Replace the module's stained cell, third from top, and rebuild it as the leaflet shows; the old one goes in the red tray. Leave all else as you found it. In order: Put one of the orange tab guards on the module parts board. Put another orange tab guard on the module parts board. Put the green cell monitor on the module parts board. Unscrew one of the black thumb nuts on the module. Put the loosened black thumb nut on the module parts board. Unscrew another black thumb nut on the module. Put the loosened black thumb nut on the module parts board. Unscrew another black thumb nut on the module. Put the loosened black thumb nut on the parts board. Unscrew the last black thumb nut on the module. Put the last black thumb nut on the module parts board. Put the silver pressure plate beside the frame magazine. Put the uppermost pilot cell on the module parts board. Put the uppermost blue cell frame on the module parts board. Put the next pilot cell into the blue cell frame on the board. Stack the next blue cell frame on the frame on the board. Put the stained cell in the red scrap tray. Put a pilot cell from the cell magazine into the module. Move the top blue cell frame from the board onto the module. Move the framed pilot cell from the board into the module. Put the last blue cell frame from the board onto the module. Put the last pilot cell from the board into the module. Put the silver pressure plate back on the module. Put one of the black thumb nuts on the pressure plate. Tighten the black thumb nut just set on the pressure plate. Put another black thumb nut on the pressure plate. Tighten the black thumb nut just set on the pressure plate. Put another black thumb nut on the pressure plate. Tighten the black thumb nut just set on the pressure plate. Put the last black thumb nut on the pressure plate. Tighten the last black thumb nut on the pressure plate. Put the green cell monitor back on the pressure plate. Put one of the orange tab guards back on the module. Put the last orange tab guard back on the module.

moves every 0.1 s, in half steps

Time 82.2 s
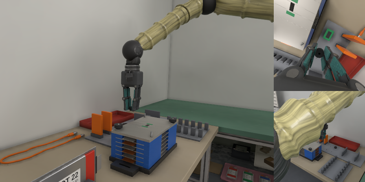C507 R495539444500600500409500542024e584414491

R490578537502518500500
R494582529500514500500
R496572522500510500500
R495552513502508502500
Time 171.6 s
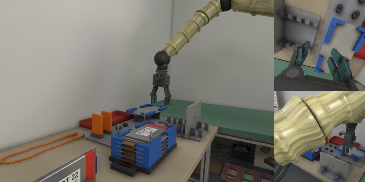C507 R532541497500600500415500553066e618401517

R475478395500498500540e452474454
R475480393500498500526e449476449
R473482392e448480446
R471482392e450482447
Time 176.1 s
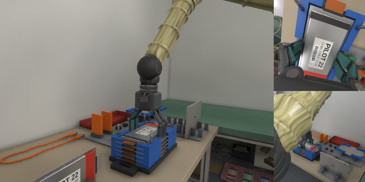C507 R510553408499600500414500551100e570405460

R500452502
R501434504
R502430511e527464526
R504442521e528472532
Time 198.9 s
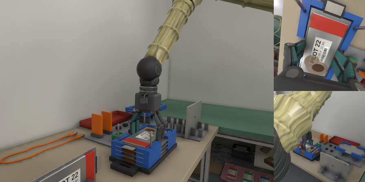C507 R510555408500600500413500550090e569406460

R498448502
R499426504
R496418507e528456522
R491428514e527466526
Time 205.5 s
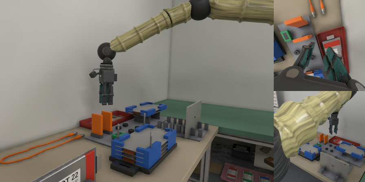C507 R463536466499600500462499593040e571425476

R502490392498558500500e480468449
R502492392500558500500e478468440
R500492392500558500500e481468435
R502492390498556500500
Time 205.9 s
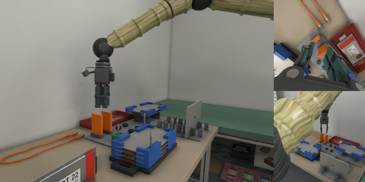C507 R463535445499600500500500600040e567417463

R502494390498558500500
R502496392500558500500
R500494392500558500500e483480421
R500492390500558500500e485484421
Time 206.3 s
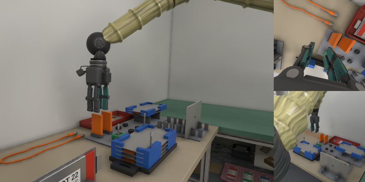C507 R464534418499600500548500588040e563412446

R502494392500558500500
R502494390498558500500
R502494390498558500500
R502498390500558500500
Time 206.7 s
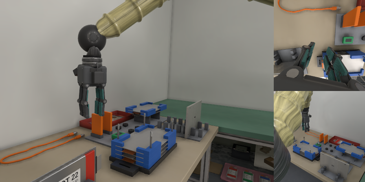C507 R464533394500600500581500559040e560409426

R500500392500558500500e496502411
R500502392500558500500e498508418
R502504392500556500500e498516438
R502504392500556502500e493526456
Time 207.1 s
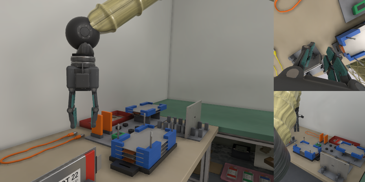C507 R465533373500600501597500524040e560411408

R501504394500558502500e493532466
R502506392498558500500e493540466
R502506400498552500500e492542468
R502506411500546500500e496540471
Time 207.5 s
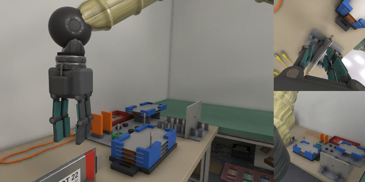C507 R465535348500600501597500478040e558419400

R501502427500540502500e496532471
R501502443500532502500e499524473
R500502459500522500500e501522484
R502502472498514500500e498516491
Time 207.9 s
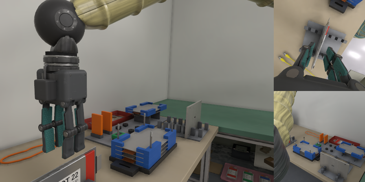C507 R465535337500600501591500458040e557426394

R499500484e499508496
R501500494500502502500e498502500
hold
hold
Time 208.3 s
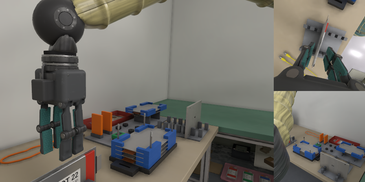C507 R465535335499600500589501455040e557426394

hold
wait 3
R500508502
R499516504500500498500
R500530502
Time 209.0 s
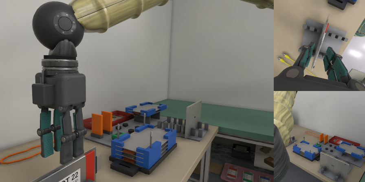C507 R465537336500600500589500455040e557428394

R498540502
R498540500
R500534500
R500524500
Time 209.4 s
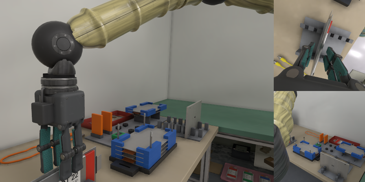C507 R465545336501600500589500455040e556434393

R502516500
hold
hold
R500500500500502500460
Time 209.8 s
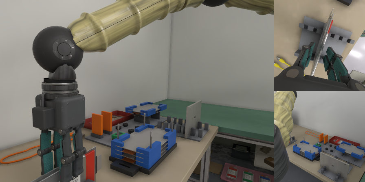C507 R465547336500600500589500455040e556436392

R500500500
hold
hold
hold
hold
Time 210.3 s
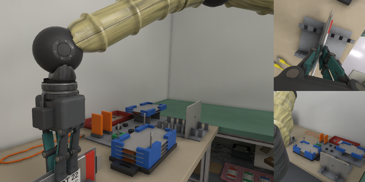C507 R465547336500600500589500454011e556436392

R500486500
R500472500
R500452500e503468513
R502438500500498500500
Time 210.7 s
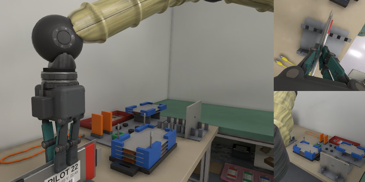C507 R465541336500600500589500455011e556432393

R505436507500492500500
R509446514503486496500
R518458524509474496500
R528466534514458493500
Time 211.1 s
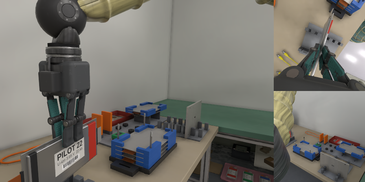C507 R468530340502600505595500470011e558422396

R539462551518442489500e504462540
R546452563523428488500e505454554
R551448572525420489500e513434546
R553444572525416487500e521422537
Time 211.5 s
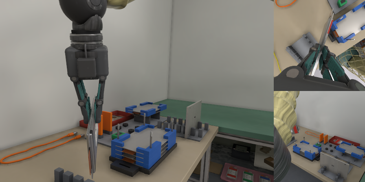C507 R478521354501597524597493524011e560411405

R555444572528416485500e528418534
R555446572528416485500e532416533
R552452574528416485500e536418536
R553460572528416485500e537424538
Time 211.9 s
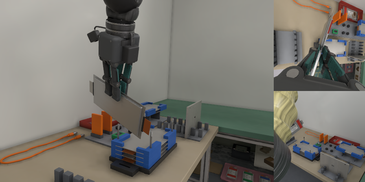C507 R489510369489591541562475574011e567392413

R555474572528416485500e537430538
R553486572527416487500e539436541
R553500570527416487500e537446540
R555512568528416485500e533454537
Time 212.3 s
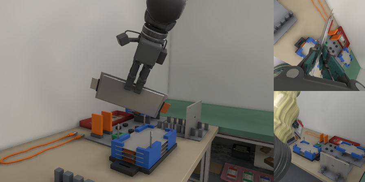C507 R499509383470584545511456589011e575378422

R553520568528418485500e532454521
R552526566525420487500e533456509
R549528559523428488500e526470513
R544530552520438490500e516486524
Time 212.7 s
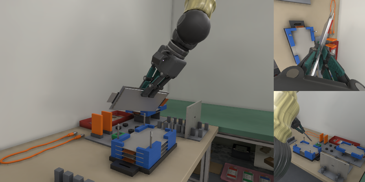C507 R511516399450579535452441565011e582369427

R534528544518452491500
R526522532513462495500
R517512518509474496500
R512506511507486497500
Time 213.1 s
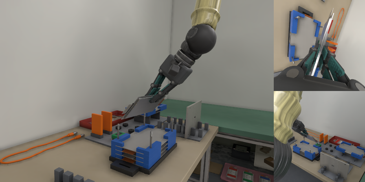C507 R515520405445579529435439545011e583368431

hold
hold
R500498500500500502500
hold
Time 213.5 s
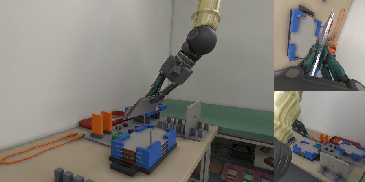C507 R516521406445579528434438543011e583369432

hold
hold
hold
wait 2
R500506500
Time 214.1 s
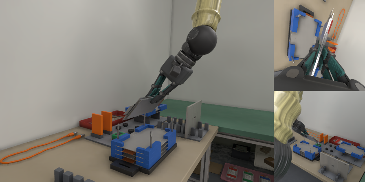C507 R516521406445579528434438543011e583369432

R498516500
R494534501
R491546502502498500500
R493548503
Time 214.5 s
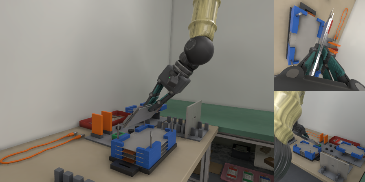C507 R514529406445578528434438542011e578375432

R496542501
R498534500
R498526500
R500516500
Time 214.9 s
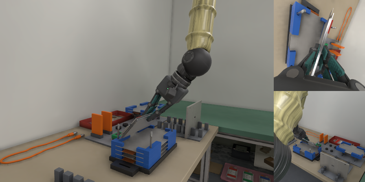C507 R513537406445579528434438542011e574382432

R500508500502500502500
R504502503
R503500505
R503498507
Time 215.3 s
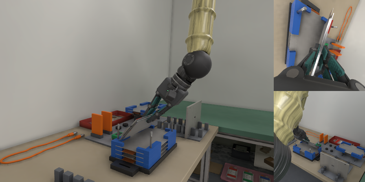C507 R513538407444578529434438542011e573384433

R501500504
R500502500504500499500
R496506497507500495500
R495506495507502497500
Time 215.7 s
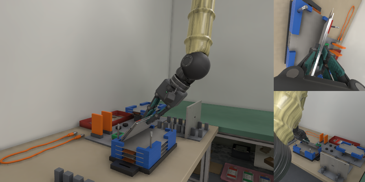C507 R513539407446578531433438540011e572384431

R495504495504502499500
hold
hold
hold
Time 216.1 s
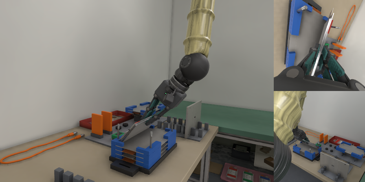C507 R512540407446578531433438540011e571385429

R500498500502500500500
R500498500502500500525
hold
R502498500500500500500
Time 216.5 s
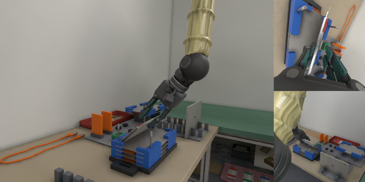C507 R512540407446578532433438540037e571385428

R509508496497500495500
R516520491494500491500
R518528489493500486500
R516530491491500484500
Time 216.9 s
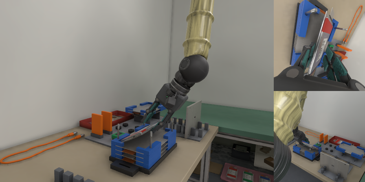C507 R515545405453584528428445542036e571386429

R512530492491500484500
R509530494489500483500
R507526495489500482500
R505518497491500484500
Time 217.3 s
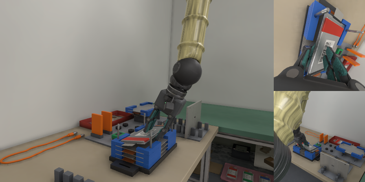C507 R517551404464591522422458546036e569389431

R505508497492500488500
R505502495495500493500
R507500495497500495500
R507498497
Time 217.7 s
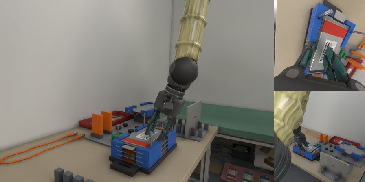C507 R519552403469593518420464547036e569389431

R507498497
R507500497
R505500497
hold
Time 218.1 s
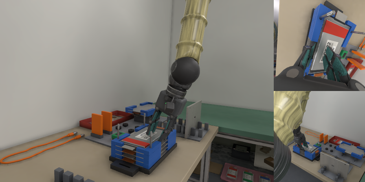C507 R520552403469593518420464548036e569389431

hold
hold
R500488500
R500474500
R502450502
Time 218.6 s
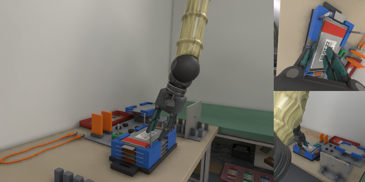C507 R520550403469593518420464547036e571386431

R501432504
R500426508e540444516
R503436517498500498504e537452528
R505454536e533464539
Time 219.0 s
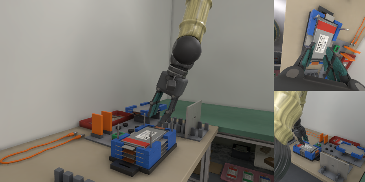C507 R520536404469593518420464547036e579375434

R507468555497500495500e530476555
R513486576495500493500e528490575
R515496597496500491500e528500592
R514502609496502491500e532508603
